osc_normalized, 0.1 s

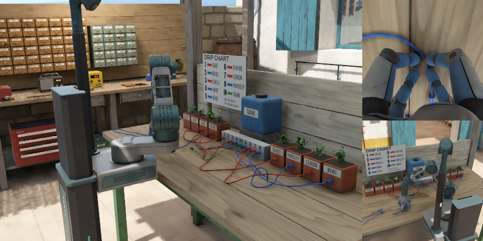R 347 289 862, 0 1 -100, -78 63 0, 24, tips 0 -22 157, 21 0 157, 0 21 157, -22 0 157. Base. Camera -435 -1427 1466, 45 86 -24, 88 -48 -3

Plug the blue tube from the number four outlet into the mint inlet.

[-0.008, 0.012, 0.072, 0.000, 0.000, 0.000, 0.72, 0.000, 0.000, 0.000, 0.000, 0.000, 0.000, 0.000, 0.000, 0.000, 0.000, 0.000, 0.000, 0.000, 0.000, 0.000]
